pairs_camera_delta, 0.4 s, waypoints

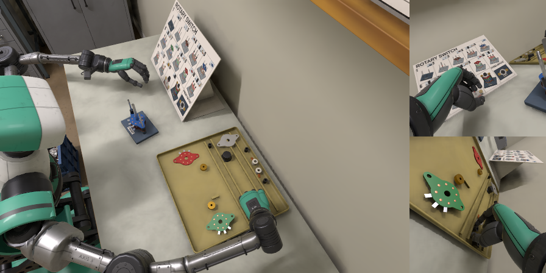R 155 231 805, 34 40 85, -40 -76 52, 8, tips 15 30 125, 15 63 126, 6 43 74, -10 41 66, -21 39 59. L -253 -221 1039, 63 57 53, -78 47 42, 20, tips 15 -30 124, 21 -64 125, 4 -65 125, -12 -65 122, -27 -67 109. Base. Camera 806, 2 -58 -82

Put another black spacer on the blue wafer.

R: position x=+0 y=-1 z=+0 grip=-8 thumb thumb_x=+0 thumb_y=+7 thumb_z=-1 index index_x=+1 index_y=-9 index_z=+0 middle middle_x=+0 middle_y=+0 middle_z=+0 little little_x=+0 little_y=+0 little_z=+0 | L: position x=+0 y=+0 z=+0 grip=+1 thumb thumb_x=+0 thumb_y=+0 thumb_z=+0 index index_x=+0 index_y=+0 index_z=+0 middle middle_x=+0 middle_y=+0 middle_z=+0 ring ring_x=+0 ring_y=+0 ring_z=+0 | base forward=+0 left=+0 turn_left=+0.0
